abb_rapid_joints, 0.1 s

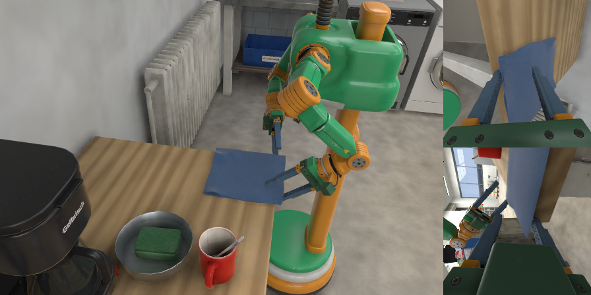R joints 25 6 -89 102 -138 22 -107, 137 240 871, -14 96 -26, 3 -26 -97, 50. L joints 124 73 96 110 92 100 -93, 127 413 870, 76 1 -64, 64 1 76, 50. Torso joints 770. Camera 145 1094 1516, 15 -78 -60, -98 -20 1
T_ROB_R: MoveAbsJ [25.2,6.0,-88.9,102.2,-137.6,22.0,-107.3], vmax, fine, tool0;
T_ROB_R: g_MoveTo 49.9;
T_ROB_L: MoveAbsJ [124.5,73.1,96.1,109.9,91.6,99.7,-92.8], vmax, fine, tool0;
T_ROB_L: g_MoveTo 49.6;
Set_torso [769.9];

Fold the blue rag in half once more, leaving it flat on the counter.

T_ROB_R: MoveAbsJ [25.4,6.1,-89.1,102.0,-137.2,21.5,-107.4], vmax, fine, tool0;
T_ROB_R: g_MoveTo 14.2;
T_ROB_L: MoveAbsJ [124.5,73.1,96.2,109.8,91.6,99.5,-92.7], vmax, fine, tool0;
T_ROB_L: g_MoveTo 11.7;
